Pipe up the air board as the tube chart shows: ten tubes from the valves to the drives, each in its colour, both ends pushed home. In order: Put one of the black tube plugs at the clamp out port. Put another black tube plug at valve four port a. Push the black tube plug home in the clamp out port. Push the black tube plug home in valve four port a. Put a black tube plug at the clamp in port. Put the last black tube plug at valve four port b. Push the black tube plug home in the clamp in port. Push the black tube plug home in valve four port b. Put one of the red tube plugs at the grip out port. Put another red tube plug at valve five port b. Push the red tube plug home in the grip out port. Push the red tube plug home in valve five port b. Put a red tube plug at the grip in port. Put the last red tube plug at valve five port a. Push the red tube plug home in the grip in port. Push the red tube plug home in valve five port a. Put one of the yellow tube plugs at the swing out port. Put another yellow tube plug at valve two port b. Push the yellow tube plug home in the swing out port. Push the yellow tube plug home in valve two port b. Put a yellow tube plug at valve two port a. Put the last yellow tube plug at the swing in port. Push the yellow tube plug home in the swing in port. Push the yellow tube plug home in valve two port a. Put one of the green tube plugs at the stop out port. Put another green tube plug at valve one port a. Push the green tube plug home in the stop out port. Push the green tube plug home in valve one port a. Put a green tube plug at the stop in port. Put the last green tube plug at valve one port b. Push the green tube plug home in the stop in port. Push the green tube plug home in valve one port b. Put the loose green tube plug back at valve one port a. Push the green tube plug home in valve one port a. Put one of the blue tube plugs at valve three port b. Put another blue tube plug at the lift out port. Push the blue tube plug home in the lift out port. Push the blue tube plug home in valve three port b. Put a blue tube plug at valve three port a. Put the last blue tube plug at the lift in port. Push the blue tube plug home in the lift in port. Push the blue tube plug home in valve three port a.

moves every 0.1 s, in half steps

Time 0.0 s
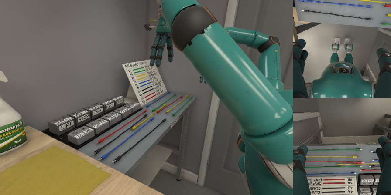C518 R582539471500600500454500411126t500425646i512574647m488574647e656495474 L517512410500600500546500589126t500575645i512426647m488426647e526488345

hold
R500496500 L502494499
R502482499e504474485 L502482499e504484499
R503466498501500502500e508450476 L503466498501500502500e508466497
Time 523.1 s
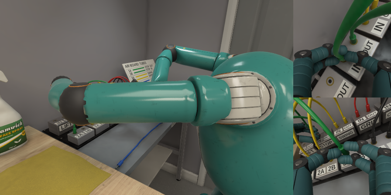C518 R465566439420541544559539571000t500490630i512510632m488500627e532510477 L413578435480570568596526501000t500511629i512500628m488489631e467528334

Rt500511492i500485492m500497499
Rt500512491i500485491m500497498
Rt500511492i500485492 L500502500
Rt500508495i500488494m500501500 L500506500
L500512500
L500516500t500491495i500504498m500510496
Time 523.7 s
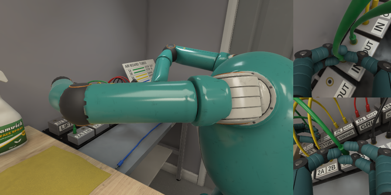C518 R466566439420541544559539571000t500490630i512510633m488500627e532510477 L413578435480570569596527501000t500511629i512500628m488488631e467529334

Rt500509493i500487492m500499499 L500520500t500489493i500505497m500511495
Rt500511492i500485492m500497499 L500524500t500487492i500507496m500513494
Rt500512491i500485491m500496498 L499528498t500486490i500508495m500515492
Rt500511492m500497499 L499532498t500484489i500509494m500516491
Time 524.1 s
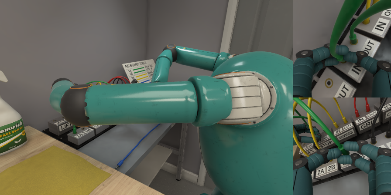C518 R466566439420541544559539571000t500490630i512510632m488499627e532510477 L413579435479569569596527502000t500509628i512502628m488488630e468530335

Rt500508495i500488494m500501500 L501532498t500483488i500509494m500518491
L501534496
hold
Rt500509493i500487492m500499499 L500526494
Rt500511492i500485492m500497499
Rt500512491i500485491m500497498
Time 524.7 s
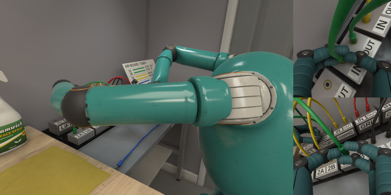C518 R466566439420541544559539571000t500490630i512510632m488500627e532510477 L413580436479569569596527501000t500509628i512503627m488488629e468531335

Rt500511492i500486492m500498499 Li500508494m500518492
Rt500508495i500488494m500501500 Lt500488491i500504496m500515494
L500524494t500498497i500493500m500506498
L500518494t500507501i500486502m500498500
Rt500509493i500487492m500499499 L500514494t500509502i500485503m500496501
Rt500511492i500485492m500497499 L501504496t500509503i500481505m500496501
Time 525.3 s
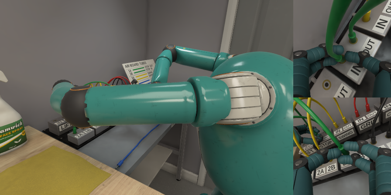C518 R465566439420541544559539571000t500490630i512510632m488500627e532510477 L413581436480570568596527501008t500514628i512492629m488485630e468531335

Rt500512491i500485491m500497498 L500496494t500507502i500483504
Rt500511492 L501490496i500487502
Rt500508494i500488493m500501500 L503484495i500498500m500500501
L505478488t500499500i500504499m500501500
